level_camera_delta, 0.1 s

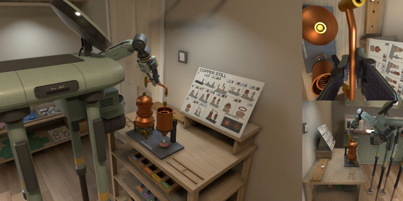R 22 366 1164, 32 91 26, 72 -41 56, 10. Base. Camera 715, 0 38 93, 100 0 0

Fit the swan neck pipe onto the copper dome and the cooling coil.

R493491460499500500490
